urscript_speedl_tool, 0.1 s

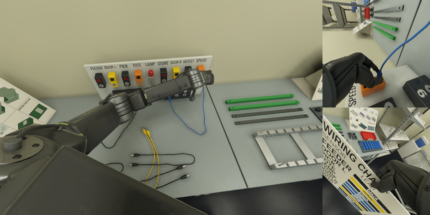R 758 261 -139, -16 98 -10, 80 19 56, 0, tips 12 34 104, 17 44 105, 3 43 104, -11 41 102, -23 41 92. L 202 505 524, -8 68 73, -99 0 -11, 6, tips 12 -26 104, 15 -51 105, 6 -38 53, -9 -36 47, -18 -35 43. Base. Head 23 54. Camera 1534, 0 81 58, 100 0 0

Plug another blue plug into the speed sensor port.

speedl(in_tool([0.001, 0.003, 0.000, 0.00, 0.00, 0.00]), a=5) # right
rq_move(255) # right
set_thumb([0.000, 0.000, 0.000]) # right
set_index([0.000, 0.000, 0.000]) # right
set_middle([0.000, 0.000, 0.000]) # right
set_ring([0.000, 0.000, 0.000]) # right
set_little([0.000, 0.000, 0.000]) # right
speedl(in_tool([0.000, 0.000, 0.000, 0.00, 0.00, 0.00]), a=5) # left
rq_move(217) # left
set_thumb([0.000, 0.045, 0.001]) # left
set_index([-0.010, -0.044, 0.000]) # left
set_middle([0.000, 0.010, 0.031]) # left
set_ring([0.001, 0.023, 0.021]) # left
set_little([0.000, 0.000, 0.000]) # left
set_base([0.000, 0.000, 0.00])
set_head([0.00, 0.00])
